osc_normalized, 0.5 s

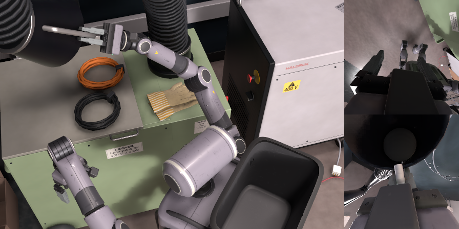R 518 -73 1506, 54 68 49, -19 67 -72, 20. L 376 251 1183, 0 0 -100, 0 -100 0, 94. Camera -262 692 2416, 33 -53 -78, -87 -50 -2

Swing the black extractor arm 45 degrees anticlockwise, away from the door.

[-0.230, -0.024, -0.001, 0.000, -0.001, 0.094, 1.00, 0.000, 0.000, 0.000, 0.000, 0.000, 0.000, -1.00]
